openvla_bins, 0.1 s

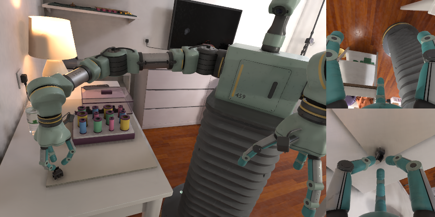R -341 172 625, -14 88 45, 76 38 -52, 23, tips 0 -20 146, 17 10 146, -17 10 147. L 258 148 427, -14 88 45, -89 -31 34, 142, tips 0 82 147, 71 -41 147, -71 -41 147. Base. Camera 553, 14 -88 -45

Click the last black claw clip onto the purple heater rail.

128 131 129 128 129 128 46 128 126 128 129 129 128 126 129 128 128 128 128 128 128 128 255 128 128 128 128 128 128 128 128 128 128 128 128
